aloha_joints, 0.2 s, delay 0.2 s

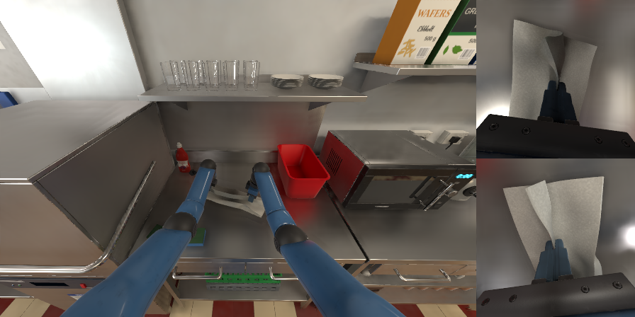R joints -11 49 52 8 -95 -56, 702 -65 31, 8 15 -99, -93 37 -2, 3. L joints -6 54 41 -10 -79 -104, 778 181 36, 29 14 -94, 90 -37 23, 3. Torso joints 671. Camera 118 1 714, 82 1 -58, 1 -100 0
[-0.105, 0.948, 0.719, -0.177, -1.384, -1.815, 0.03, -0.191, 0.854, 0.915, 0.134, -1.663, -0.983, 0.03, 0.671]

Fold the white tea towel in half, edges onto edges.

[-0.106, 0.956, 0.699, -0.178, -1.373, -1.813, 0.30, -0.189, 0.865, 0.887, 0.134, -1.646, -0.988, 0.30, 0.671]
